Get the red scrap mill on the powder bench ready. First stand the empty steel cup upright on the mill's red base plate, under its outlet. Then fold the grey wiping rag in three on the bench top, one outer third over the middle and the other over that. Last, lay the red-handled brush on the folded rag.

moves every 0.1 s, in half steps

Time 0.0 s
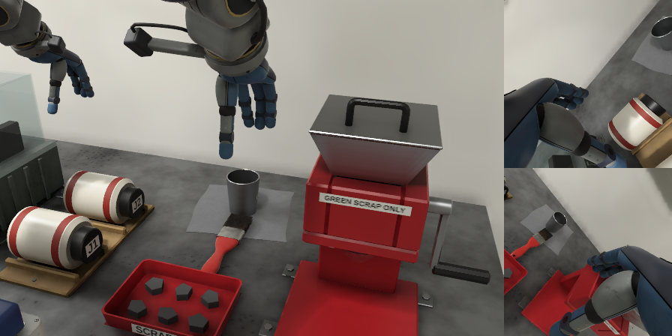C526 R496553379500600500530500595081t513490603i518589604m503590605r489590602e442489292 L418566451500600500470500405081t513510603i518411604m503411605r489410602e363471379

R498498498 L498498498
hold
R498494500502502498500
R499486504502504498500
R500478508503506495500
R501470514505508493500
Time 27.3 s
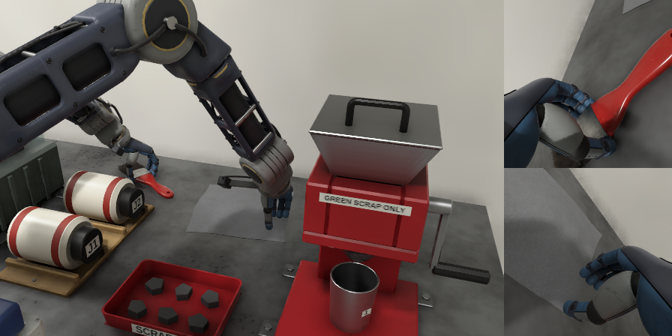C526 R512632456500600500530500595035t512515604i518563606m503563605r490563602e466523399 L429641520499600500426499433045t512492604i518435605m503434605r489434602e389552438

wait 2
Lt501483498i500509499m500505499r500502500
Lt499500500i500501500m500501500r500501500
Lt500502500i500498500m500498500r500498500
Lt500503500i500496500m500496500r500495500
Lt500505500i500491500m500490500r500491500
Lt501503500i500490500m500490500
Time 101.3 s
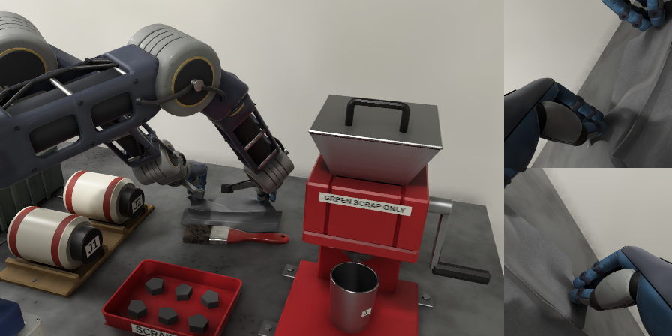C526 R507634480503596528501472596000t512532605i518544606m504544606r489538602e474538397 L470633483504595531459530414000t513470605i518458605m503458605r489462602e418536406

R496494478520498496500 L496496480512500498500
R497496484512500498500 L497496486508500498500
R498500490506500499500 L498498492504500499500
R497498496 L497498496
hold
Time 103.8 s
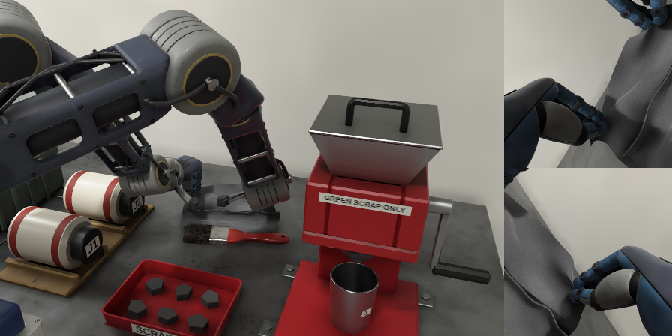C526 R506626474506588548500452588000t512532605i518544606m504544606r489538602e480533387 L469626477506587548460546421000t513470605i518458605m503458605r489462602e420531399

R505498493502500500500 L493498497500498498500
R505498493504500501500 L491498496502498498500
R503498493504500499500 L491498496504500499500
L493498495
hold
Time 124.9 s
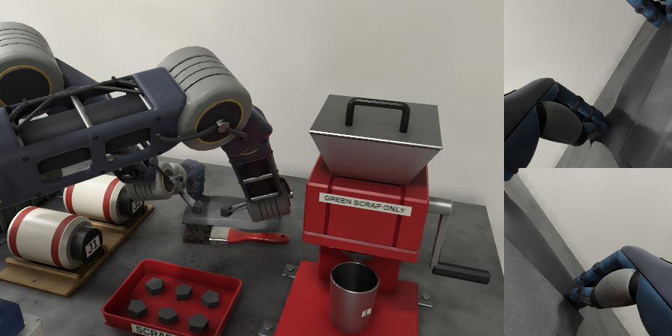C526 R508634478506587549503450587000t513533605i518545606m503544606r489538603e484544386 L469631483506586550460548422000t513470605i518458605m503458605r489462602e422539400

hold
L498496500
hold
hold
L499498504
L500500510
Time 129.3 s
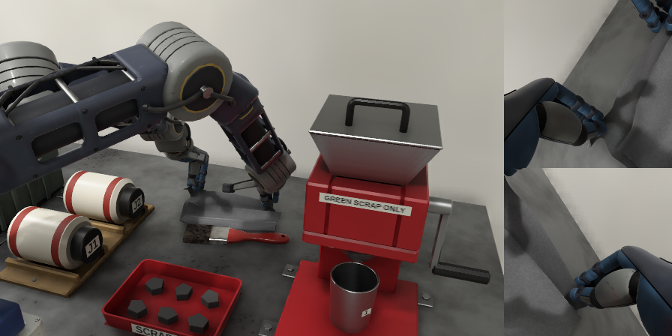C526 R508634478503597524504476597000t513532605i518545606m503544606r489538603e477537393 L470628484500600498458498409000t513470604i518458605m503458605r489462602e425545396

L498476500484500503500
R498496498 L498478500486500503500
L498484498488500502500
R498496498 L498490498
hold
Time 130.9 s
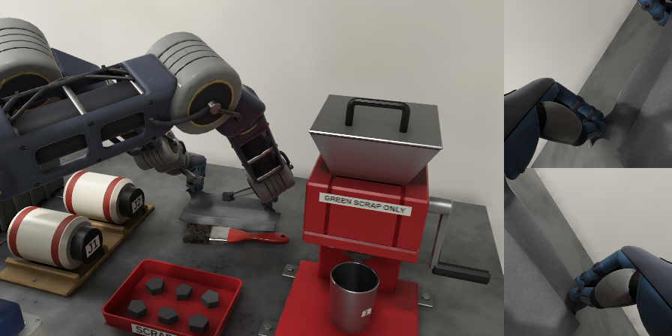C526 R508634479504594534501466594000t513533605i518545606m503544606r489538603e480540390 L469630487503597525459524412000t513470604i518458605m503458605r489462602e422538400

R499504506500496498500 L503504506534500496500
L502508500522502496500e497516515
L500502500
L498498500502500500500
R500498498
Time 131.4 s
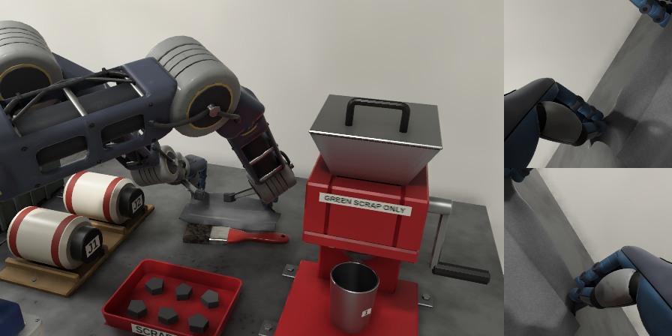C526 R508635480504594534499466594000t513533605i518545606m503544606r489538603e480541391 L470631488505591540460539417000t513470604i518458605m503458605r489462602e420539403

hold
hold
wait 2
R499500506498496498500 L499504506494494499500
R500502512492494500500 L499510515487490498500
R501506514488496500500 L499514518481490497500
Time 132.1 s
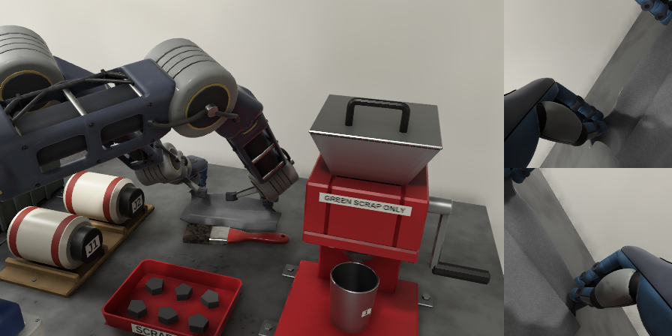C526 R508635481504595532497468595000t513533605i518545606m503544606r489538603e478543394 L470632489504593537462536415000t513470604i518458605m503458605r489462602e421542404

R500508512486496501500 L500514520477490498500e482518534
R498508511482496501500 L499514516474494501500
R498506511480498502500 L499512515472498503500
R500504508480500502500 L501510514472502503500
R499506506478502502500 L500510512472502503500
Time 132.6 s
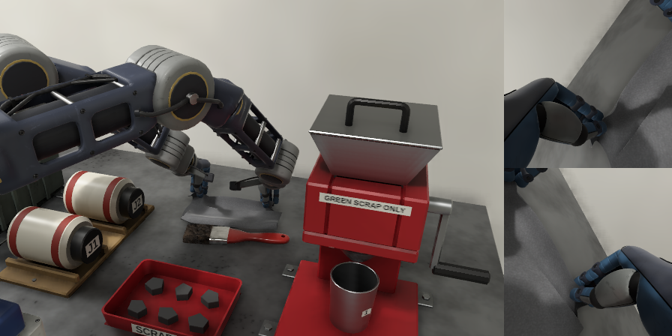C526 R509638484502599515495485599000t513532605i518545606m503544606r489538603e470546404 L470637493502599513467512406000t513470604i518458605m503458605r489462602e410546420

R499504504484502501500 L498504509480502504500
hold
R500496498498500500500 L498498498498500500500
hold
hold
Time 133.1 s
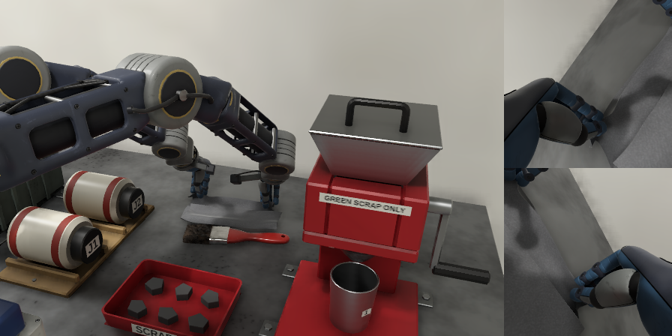C526 R509639485501600507495493600000t513532605i518545606m503544606r489538603e466548408 L470638495500600503467503406000t513470604i518458605m503458605r489462602e405549426

R498498498
hold
hold
hold
L500498498
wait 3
Lt500490497i499504498m501501499r500497500
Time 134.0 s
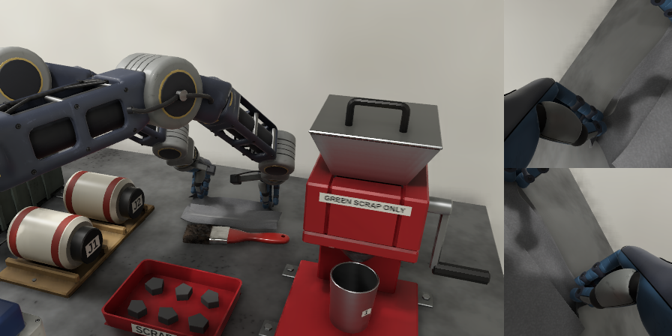C526 R509639485501600507496493600000t513532605i518545606m503544606r489538603e466548408 L471638494500600503467503406000t513470604i518458605m503458605r489462602e405550425

L496496499t500501499i500491501m500492500r498485502
L496492499498500498500t499512500i500481501m500482501r499478501
L496486501496500499500t499516500i500483500m500485500r500482500
L494482501496500501500i500487499m500489499
L494482499496500501500i500494499m500494499r501493499
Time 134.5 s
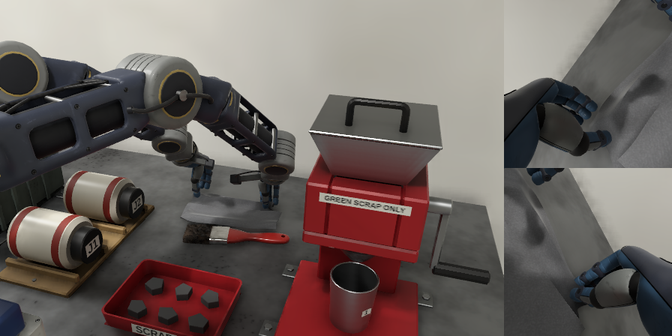C526 R509639485501600507496493600000t513532605i518545606m503544606r489538603e466548408 L470636495500600501467501406031t512483604i518439606m503440605r489440603e404548427

L496488499m500496500
Lr501497499
hold
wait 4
L496498499
hold
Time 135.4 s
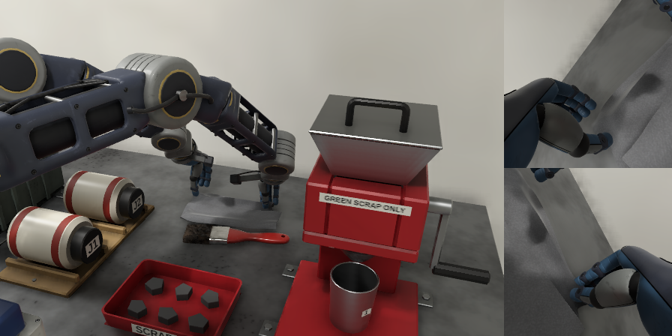C526 R509639485501600507496493600000t513532605i518545606m503544606r489538603e466548408 L469635495500600500467500406035t512485604i518437605m503437605r490437602e403547427

hold
hold
L500506498500496500500
L502516498500490500500
L502522498500488500500
L500520498500490500500
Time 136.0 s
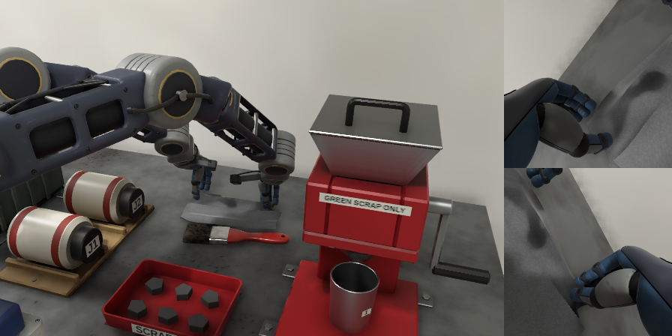C526 R509639485501600507496493600000t513532605i518545606m503544606r489538603e466548408 L470638495500600500472500404035t512485604i518437605m503437605r490437602e405551426

L498516500
L498512500
L498506498
hold
Li500499500
Lm500499500
hold
L497504496t501499501m500498501
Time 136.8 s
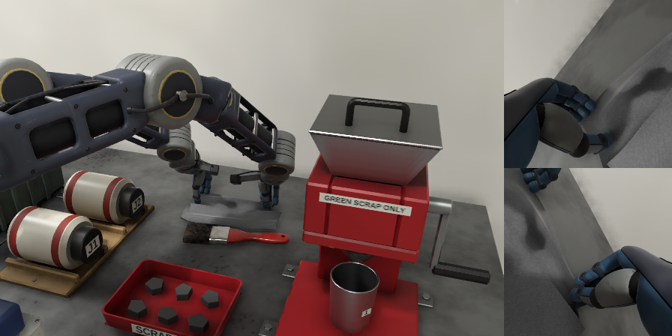C526 R509639485501600507496493600000t513532605i518545606m503544606r489538603e466548408 L470641495500600500474500403035t512485604i518438605m503438605r490437602e405554426

L497506496i500498501
hold
Li500499500
Lm501499500
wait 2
Lt501493500i500505500m500505500r500505500
hold
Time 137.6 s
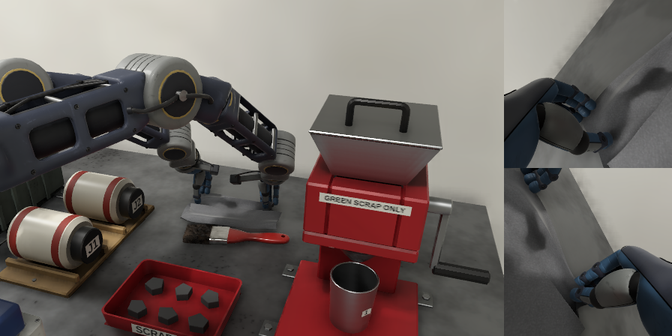C526 R509639485501600507496493600000t513532605i518545606m503544606r489538603e466548408 L470641495500600500474500403032t512483605i518438605m504439605r490439602e405554426

Li500505500
Lt500493499i500505500m499505500r500505500
Li500505500m500505500
Lt500495500i500505500m500505500r500505500
Lt500496500i500505500m500505500r500505500
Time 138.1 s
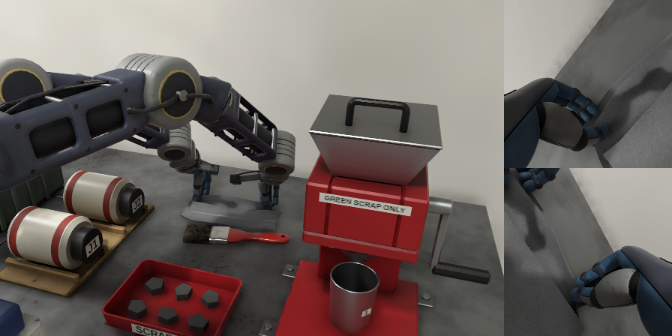C526 R509639485501600507496493600000t513532605i518545606m503544606r489538603e466548408 L470641495500600500474500403017t512475605i518446605m504446605r490446602e405554426

Lt500497500i500505500m500505500r500505500
Lt500496500i500505500m500505500r500505500
Lt500496500i500505500m500505500r500505500
Lt500496500i500505500m500505500r500505500
L495508497t500495500i500505500m500505500r500505500
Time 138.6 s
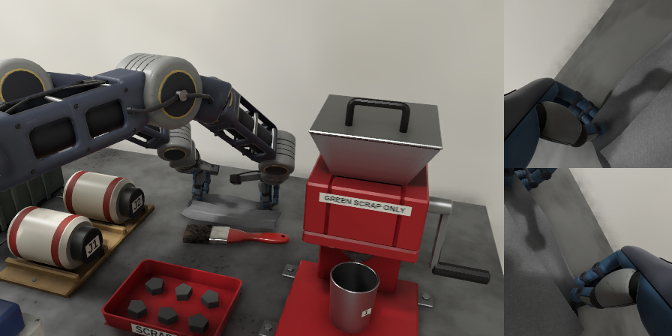C526 R509639485501600507496493600000t513532605i518545606m503544606r489538603e466548408 L470641495501600500474500403005t512471605i518453606m504453605r490454602e405554426

Lt500495500i500506500m500505500r500505500
Lt500494500i500506499m500505500r500505500
Lt500499499i500507498m500505500r500505500
Li500503499m500506499r500505500
Lt501492498i499505499m500502499r500503500
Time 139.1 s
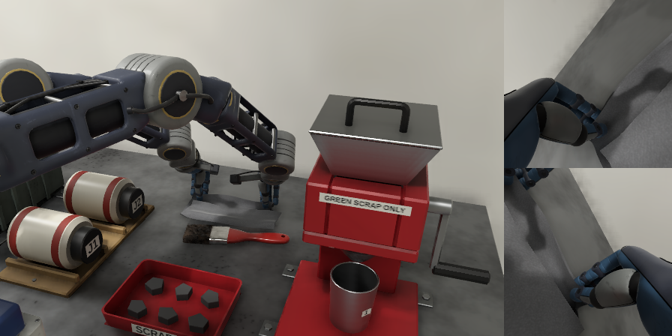C526 R509639485501600507496493600000t513532605i518545606m503544606r489538603e466548408 L470640496501600500474500403002t512472605i518456606m503458606r490460602e405554426

Lt501486496i499507497m500502498
L497508494t502482495i499509497m500502498
hold
hold
Lm501504498
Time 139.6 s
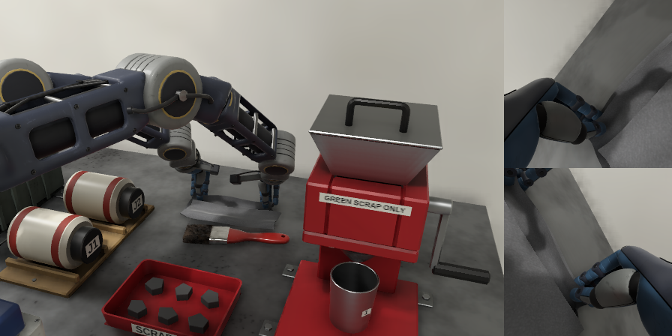C526 R509639485501600507496493600000t513532605i518545606m503544606r489538603e466548408 L470641495500600500474500403000t512470605i518458606m503457606r490462602e405554426

hold
hold
R500490500504500499500 L495496497504500501500
R500484500508500498500 L495486497508502500500
R499480496512502498500 L497478494514506499500
R498478490514504497500 L497472493518508499500
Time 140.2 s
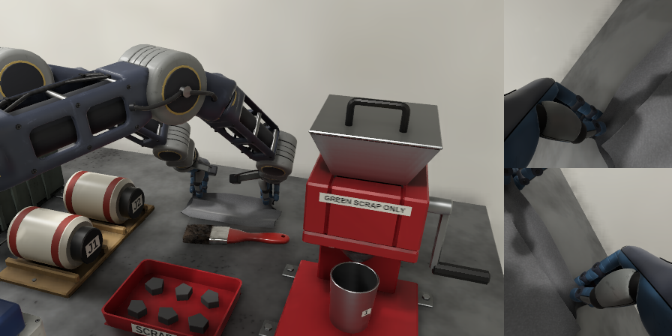C526 R509636485502599514496487599000t513532605i518545606m503544606r489538603e468545406 L470638495500600508472508404000t512469605i518458606m503457606r490462602e407550424

R497478486514504499500e530472464 L497474486518508499500
R497480484514504499500 L497478482518506499500
R497482482512502500500 L496482480516504499500
R495484483510500498500 L497482482514504499500
R495486487508500498500 L495486485512502500500
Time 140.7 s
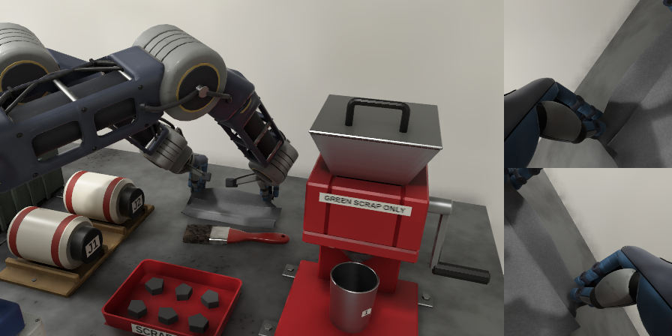C526 R508632481504597524498476597000t513533605i518545606m503544606r489538603e475538396 L469632492502597522467522408000t512469605i518458606m503457606r490462602e416541411

R498488488 L495488485510500498500
R498494492502500500500
R497498496 L497496496502500500500
hold
hold
hold
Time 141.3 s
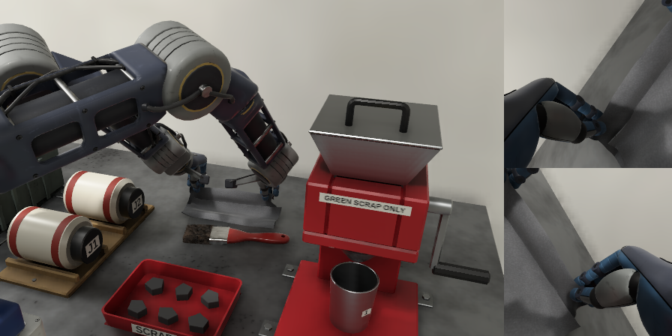C526 R508631481504597526498474597000t513533605i518545606m503544606r489538603e477537394 L469632490503597526467525409000t512469605i518458606m503457606r490462602e420541404

hold
L498498498
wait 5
R497502496 L497502496
R497506496500502502500 L497506496500500498500
R499508494 L499508496
R499506494 L497506494
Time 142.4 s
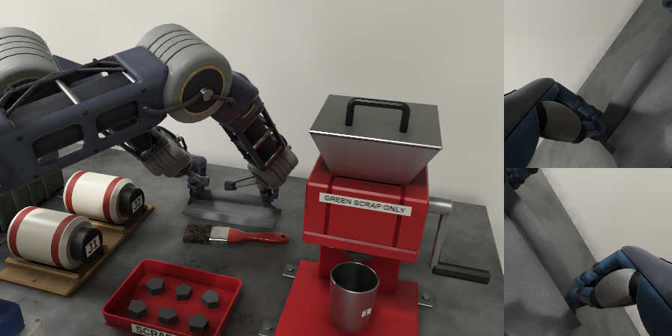C526 R508632480503597526499474597000t513533605i518545606m503544606r489538603e477538394 L469633490503597525467525409000t512469605i518458606m503457606r490462602e421542404

R497506494 L497504494
L497504496
R497500496
hold
hold
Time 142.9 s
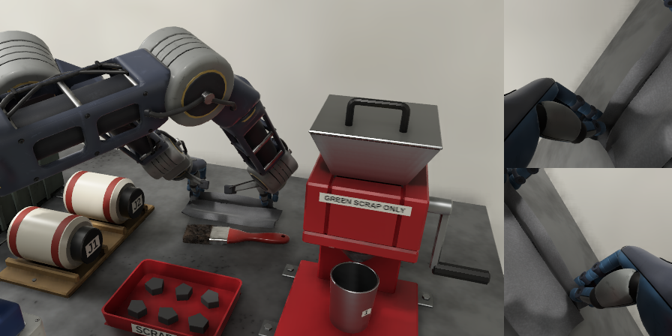C526 R508634479503597526499474597000t513533605i518545606m503544606r489538603e478539393 L469634490503597525467525409000t512469605i518458606m503457606r490462602e421543403

hold
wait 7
R499498494508500498500 L495498493508502500500e508504488
R498498488516502497500 L493498487516504501500e509500482
R499500482518502499500 L495500483520504498500
R497502482518500499500e527518462 L495502483520502496500
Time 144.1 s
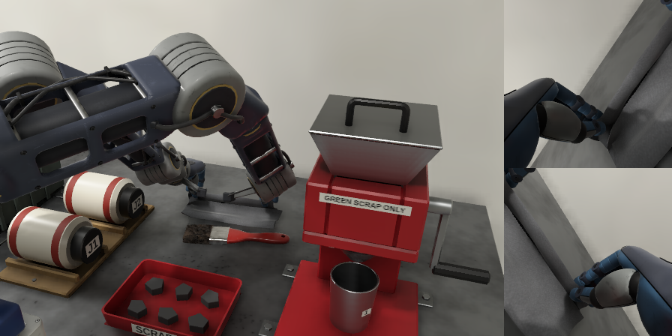C526 R508634478504594534500466594000t513533605i518545606m503544606r489538603e482541387 L468634488504594535465534413000t512469605i518458606m503457606r490462602e423543400

R497504484520500498500e526524465 L497504482518500497500
R497504486518500499500e519522472 L497504484516500497500e505508493
R496502491512500498500 L496502491512500498500e500506502
Le498502502
hold
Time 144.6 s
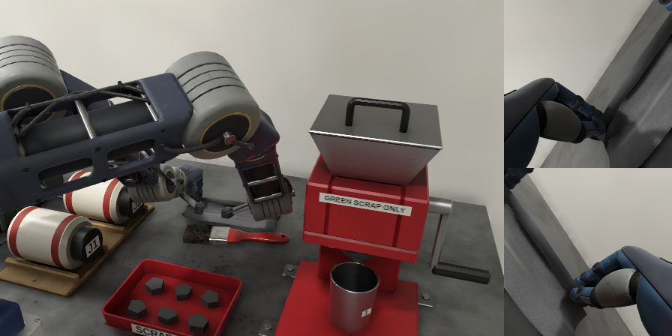C526 R508635475506589545499454589000t513533605i518545606m503544606r489538603e487544381 L468635485506589546466545417000t512469605i518458606m503457606r490462602e424544399

hold
hold
R498498492502500500500 L497494493502500500500
R497500486506500499500 L495492483506500501500e501492496
R497504484506500499500 L496494478506500501500e502494498
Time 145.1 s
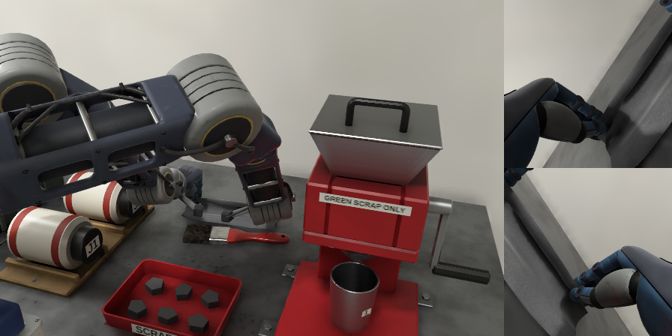C526 R508635474506588548499452588000t513533605i518545606m503544606r489538603e487545380 L468634483506588548466547419000t512469605i518458606m503457606r490462602e424543398

R497508484506500499500 L494500481504498499500e498496502
R497508486 L495508485
R496508489 L495512487502500500500
R497506493 L498514490
R499504496 L497512493
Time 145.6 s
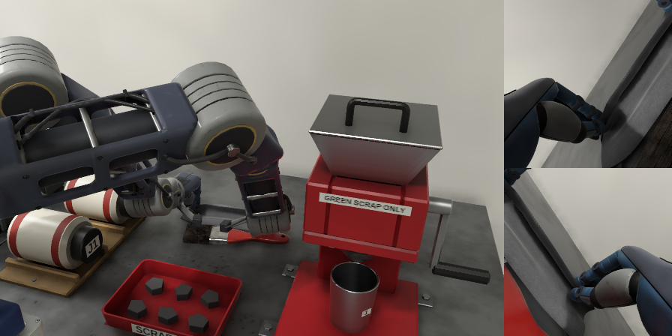C526 R507638471507587549499451587000t513533605i518545606m503544606r489538603e488547378 L467637480506587550466548419000t512469605i518457606m503457606r490462602e424543398

R500502498 L497506496
hold
R498498498
hold
R497496496 L498496498
R497494494500500502500 L498486498
R496492491 L497476496500500498500e492478510
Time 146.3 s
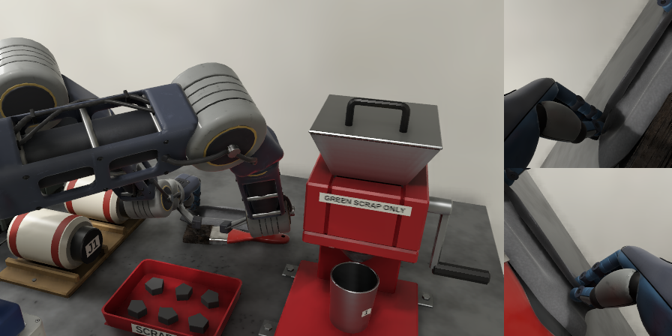C526 R507638471506587549499451587000t513533605i518545606m503544606r489538603e489547378 L467637480506587549466548419000t512469605i518457606m503457606r490462602e424543398

R495490487 L497470493e487468515
R497490482 L498470490e491470506
R497492482 L499478484
R495496483 L496484480
R497500484 L496494478
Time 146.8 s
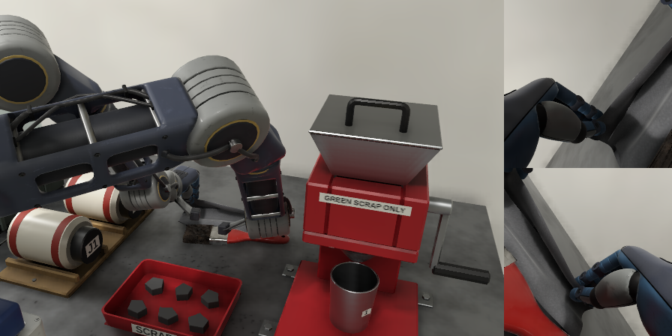C526 R506637467506587549499450587000t513533605i518545606m503544606r489538603e489544376 L467631477507587549467548419000t512469605i518457606m503457606r490462602e422536398

R497500484 L496502480
R497500486 L497506482
R498500490 L497506486
R497500494 L497504493
hold
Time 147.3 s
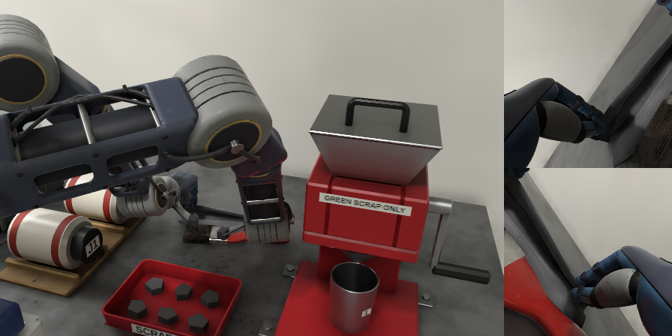C526 R506637464506587550499450587000t513533605i518545606m503544606r489538603e490544374 L466633473507587549467549419000t512469605i518457606m503457606r490462602e423536397

R498498498
hold
Rm500495498
R498496500494502499500t500508497i500494498m500500499r500505500
R498492500488502500500t500497499i500505500m500508500r500512500
R498490502486500501500t500488499i500511500m500513500r499520501
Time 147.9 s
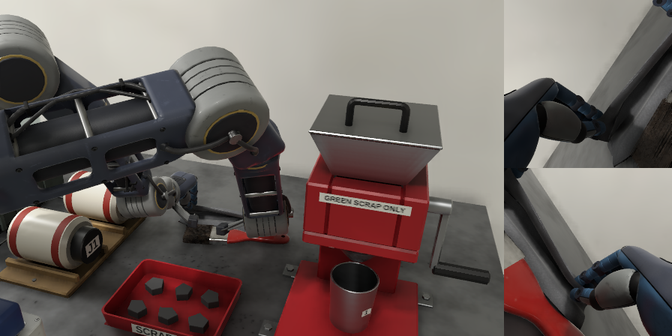C526 R506637464506589544500456590003t513532605i518547606m503548605r489546603e489542375 L466633473507587549467548419000t512469605i518457606m503457606r490462602e423536397

R500490502484500501500t500487499i500514499m500513500r500513500
R499490504482500503500i500511499r501507499
R496490503482500503500i500505499m500503500r501504499 L500498498
R498492502482500501500t500499500
R500492502482500501500
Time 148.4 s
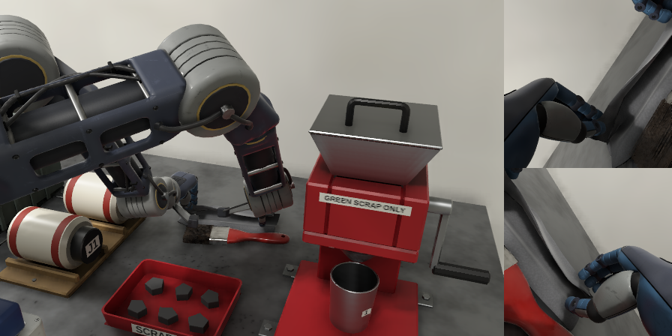C526 R506636465504596529501471596026t513520604i518559605m503559606r490558602e486536379 L467633473507587549467548419000t512469605i518457606m503457606r490462602e423536397

R498492502484500501500
R498494502486500501500
R498496502492500502500
hold
hold
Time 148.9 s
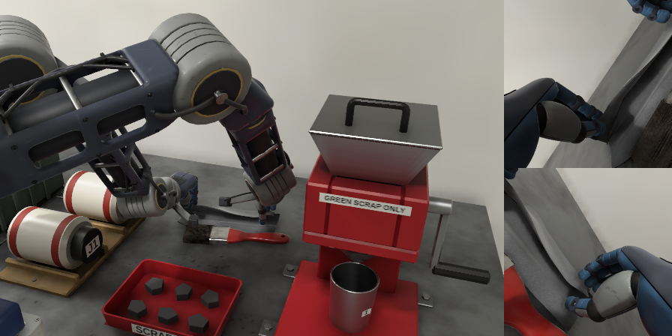C526 R506635465503598521501479598026t513520604i518559605m503559606r490559602e484534382 L467633473507587549467548419000t512469605i518457606m503457606r490462602e423536397

hold
hold
R493494503494496499500t500494500i500506500m500506500r500506500
R490492510490494500500t500489500i500511500m500511500r500510500
R493490516490494500500r500510500
R500492512490496500500 L498498498
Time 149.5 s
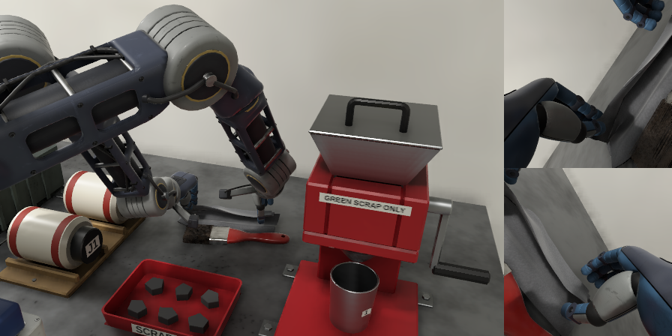C526 R505634467502599515498485599043t513512604i518568605m503568606r489567602e479532388 L467633473507587549467548419000t512469605i518457606m503457606r490462602e423536397

R502496512490496500500
R502502512490494500500
R502506510490494500500
R501510506490494500500
R500510502490494500500
